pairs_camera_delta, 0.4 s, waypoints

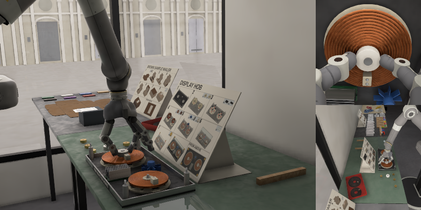R -123 152 1261, 5 98 19, 91 -13 40, 33, tips 0 -30 175, 30 103 174, 0 27 177, -30 95 176. Base. Camera 1292, -4 -98 -19

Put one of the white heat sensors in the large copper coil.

position x=+0 y=+7 z=+1 rotation rx=+0.0 ry=-0.5 rz=+0.4 grip=-14 thumb thumb_x=+0 thumb_y=+19 thumb_z=-6 index index_x=+0 index_y=+5 index_z=-4 middle middle_x=+0 middle_y=-29 middle_z=-11 ring ring_x=+0 ring_y=+0 ring_z=+0 | base forward=+0 left=+0 turn_left=+0.0
